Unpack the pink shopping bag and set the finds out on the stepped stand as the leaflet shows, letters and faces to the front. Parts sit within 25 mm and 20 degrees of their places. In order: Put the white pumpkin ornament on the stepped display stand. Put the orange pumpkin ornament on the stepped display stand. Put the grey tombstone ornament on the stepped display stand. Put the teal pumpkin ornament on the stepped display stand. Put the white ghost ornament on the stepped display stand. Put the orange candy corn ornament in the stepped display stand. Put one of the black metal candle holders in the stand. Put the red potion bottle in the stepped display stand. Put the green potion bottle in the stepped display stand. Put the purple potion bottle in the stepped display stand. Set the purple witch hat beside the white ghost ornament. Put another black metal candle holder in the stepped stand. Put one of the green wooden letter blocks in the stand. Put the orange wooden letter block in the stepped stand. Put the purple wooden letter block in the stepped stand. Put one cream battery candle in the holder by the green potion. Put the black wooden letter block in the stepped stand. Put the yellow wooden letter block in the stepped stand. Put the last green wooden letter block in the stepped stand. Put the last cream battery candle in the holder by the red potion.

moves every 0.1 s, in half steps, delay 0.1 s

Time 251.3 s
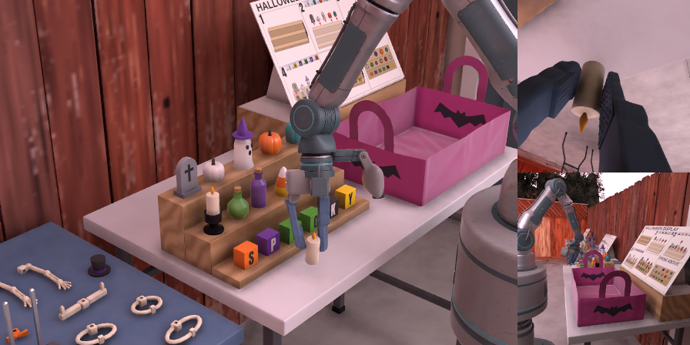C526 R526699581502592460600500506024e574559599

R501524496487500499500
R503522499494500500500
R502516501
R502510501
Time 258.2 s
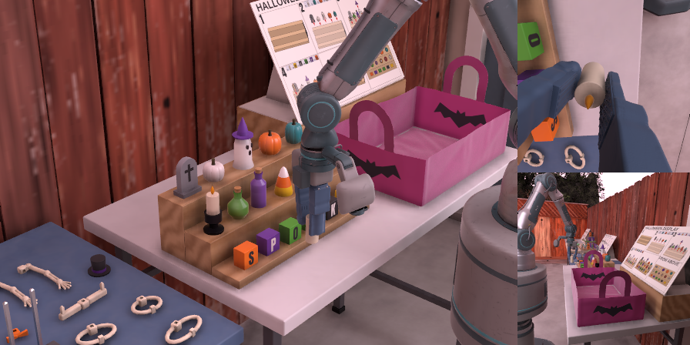C526 R524689585500600499545499411024e586551588

R512466612502540501500
R513466615502540501500
R513466615503542499500
R512466614503542499500
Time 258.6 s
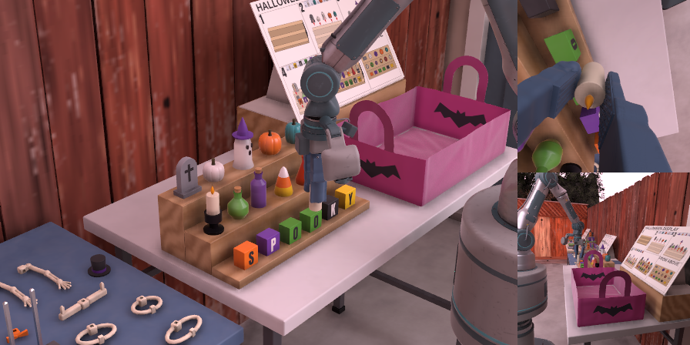C526 R527682607499600499518499402024e592549597

R513468610503540499500
R513470604503538499500
R514472598503534499500
R510476590502532501500
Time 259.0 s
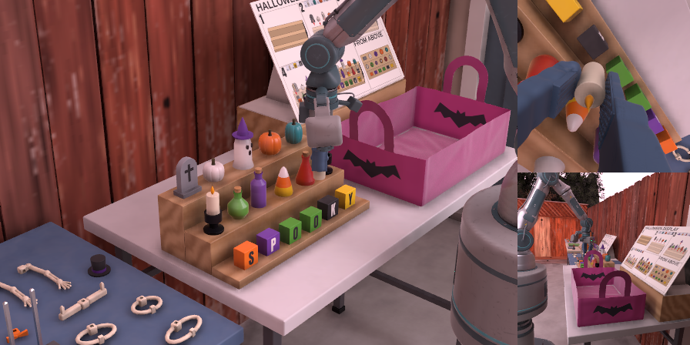C526 R529676630500600499489499401024e595548605

R510484579502530501500
R509488570503526499500
R508494561503522499500
R508498552502520501500
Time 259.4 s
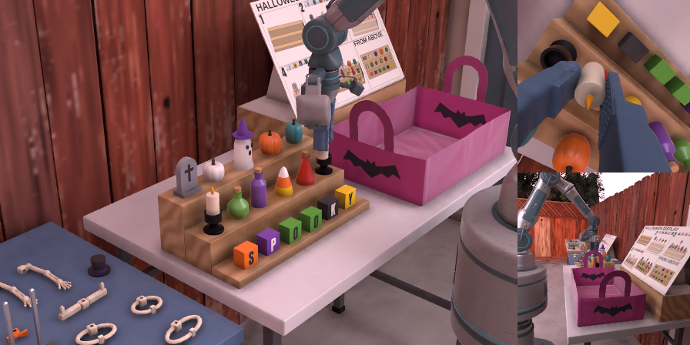C526 R531673647500600499468499405024e596549611

R506502541502516501500
R505504530502512501500
R503506520500508500500
R502504511500504500500
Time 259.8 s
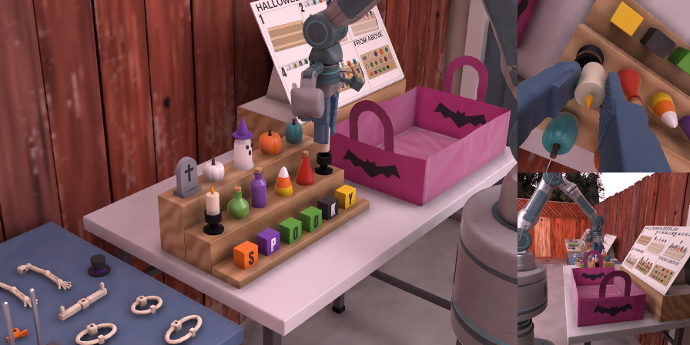C526 R532673656500600500457500410024e595550615

R502502505
R504502501
hold
hold
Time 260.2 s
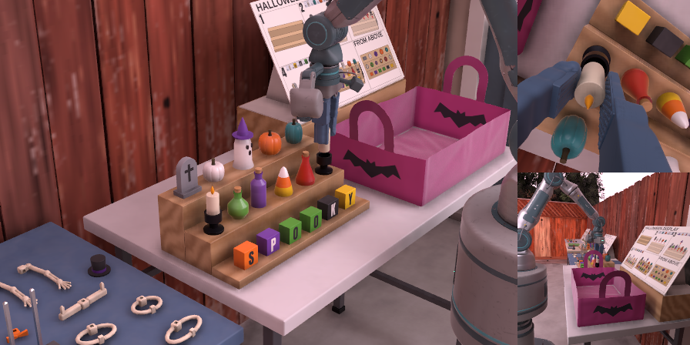C526 R532674658500600500456500410024e595551616

hold
hold
hold
R501496496
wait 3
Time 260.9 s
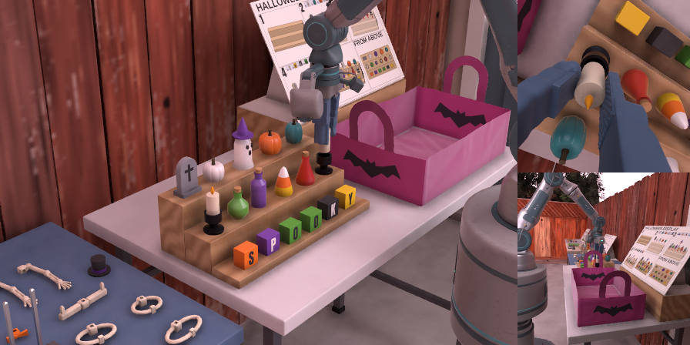C526 R532674658500600500455500410024e595551616

R502502501
R502504501
R501506498
R501508498
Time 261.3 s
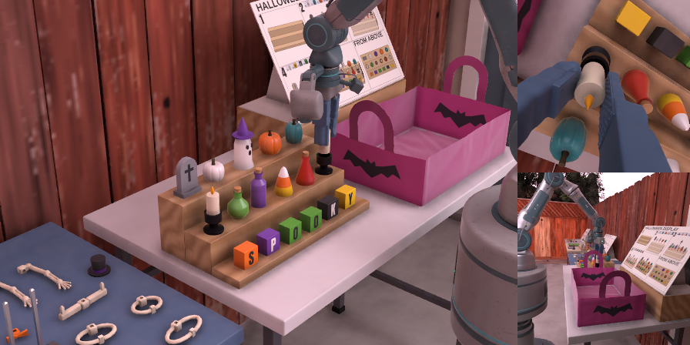C526 R532675658500600500456500410024e594551616

R501510498
R502508501
R503506499
R503504499
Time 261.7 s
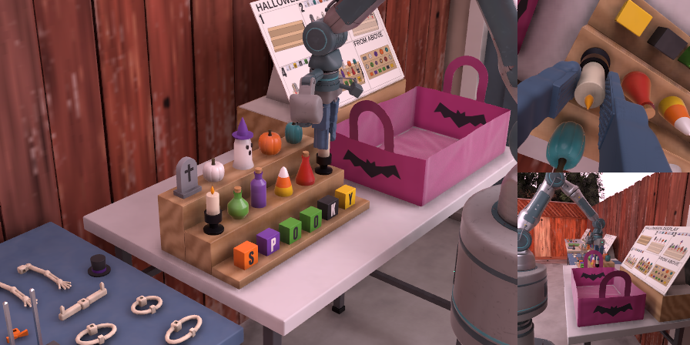C526 R532678658500600500456500410024e593552617

hold
hold
hold
R502504501
R502510501
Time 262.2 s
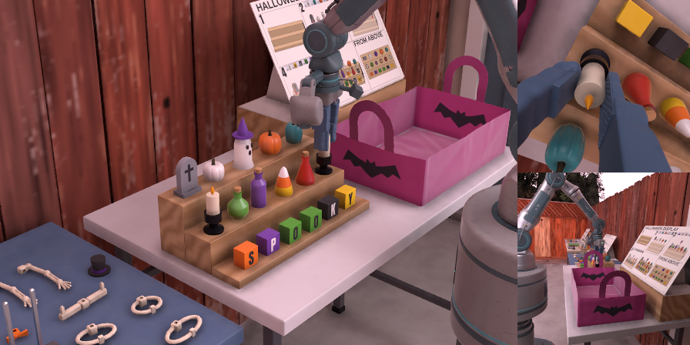C526 R532678658500600500456500410024e593552617

R503514499
R503512499
R503508499
R501506498500502500515
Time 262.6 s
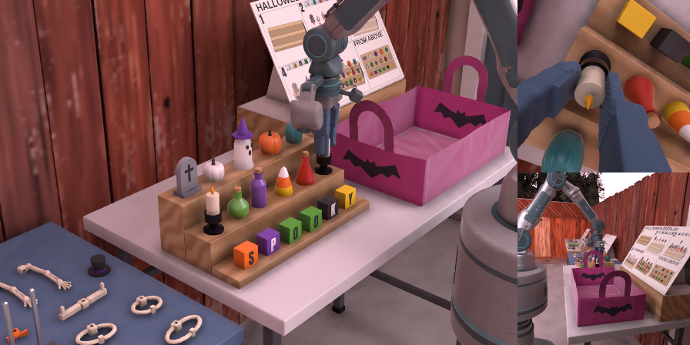C526 R532681658500600500456500410024e592553618

hold
R500504500500500500500
hold
R503496499
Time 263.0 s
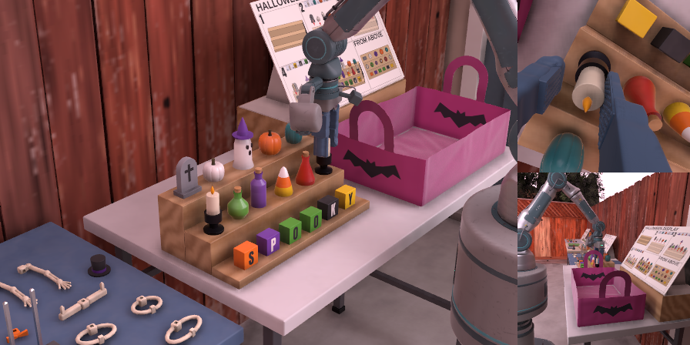C526 R532682658500600500455500411039e591553619

hold
hold
hold
R501486496
R500472494
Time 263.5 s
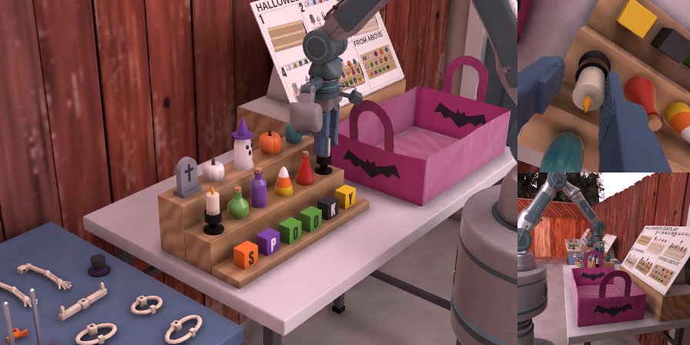C526 R532682658500600500455500411039e591553618

R500448496
R499430497
R500408504
R506400511500502500540
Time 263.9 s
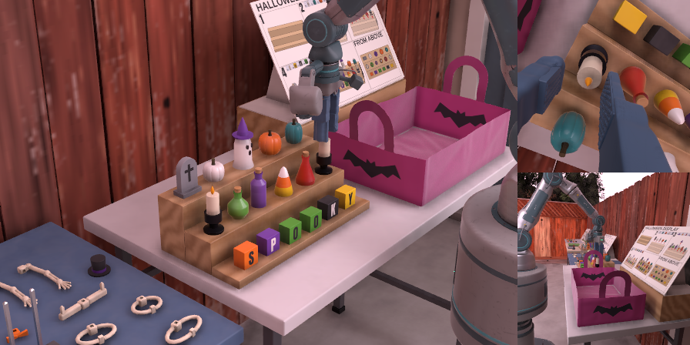C526 R532670657500600500455500411039e595550615

R514398525500508500540
R523408539500512500540
R528422554498514499537
R528436560499514497500
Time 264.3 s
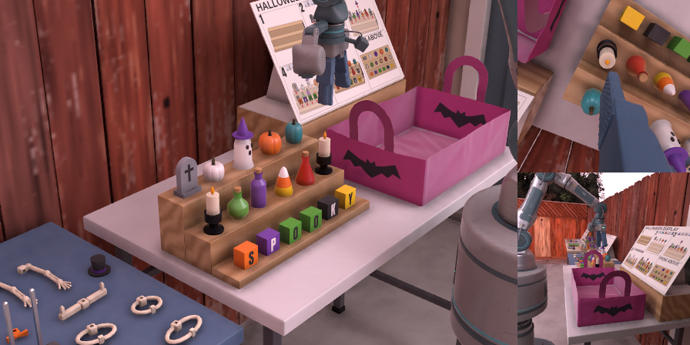C526 R535650663499600500450500413088e604546611

R525452552501512498500
R522466538501510498500
R515480521500506500500
R506490511
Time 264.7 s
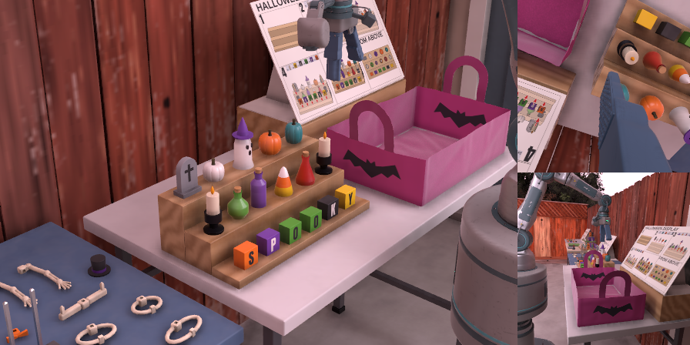C526 R540641673500600500443500418090e607546613

R503496503
hold
hold
hold
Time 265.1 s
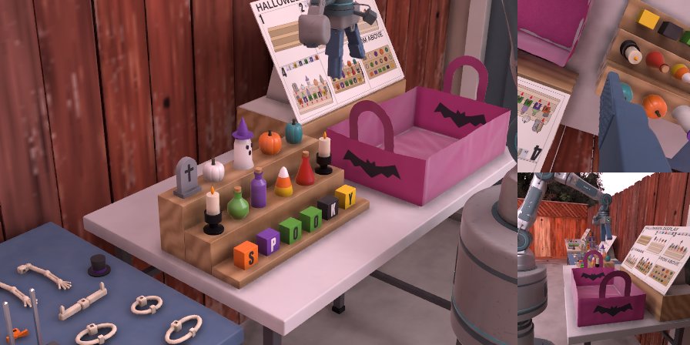C526 R540641674500600500443500418090e607546614

hold
hold
hold
hold
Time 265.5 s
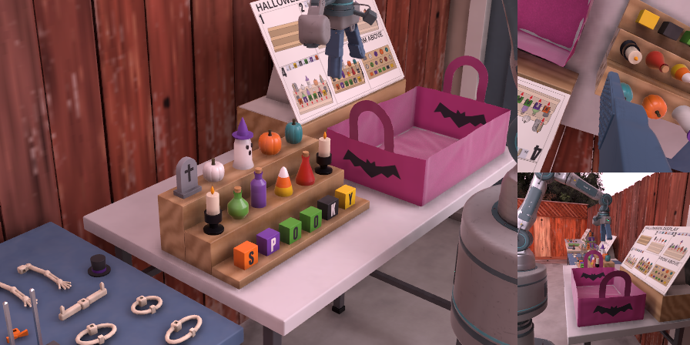C526 R540641674500600500443500418090e607546614

hold
hold
hold
hold
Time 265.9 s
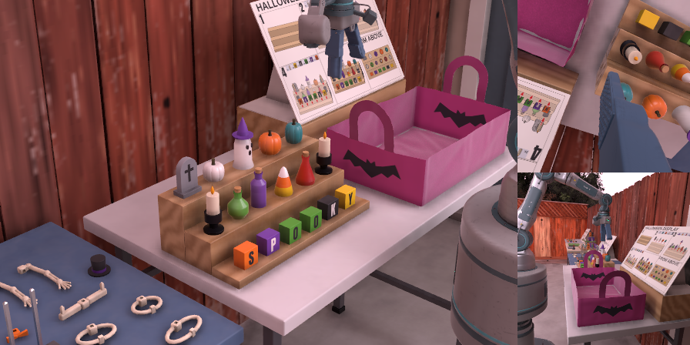C526 R540641674500600500443500418090e607546614

done
